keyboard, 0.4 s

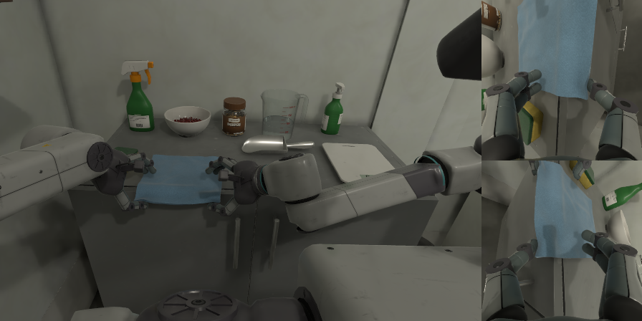R -45 401 559, -67 52 53, -1 -72 69, 66, tips 0 -44 146, 12 38 146, -12 40 146. L -206 404 558, 36 71 60, 1 64 -77, 67, tips 0 45 145, 12 -39 146, -12 -40 146. Camera 1217, 2 50 86, 100 -5 0

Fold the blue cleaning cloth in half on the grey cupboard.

R> r5 s5 x14 thumb 0 7 0 index 0 -6 0 middle 0 -6 0 L> d1 r7 s5 x15 thumb 0 -6 0 index 0 6 0 middle 0 6 0
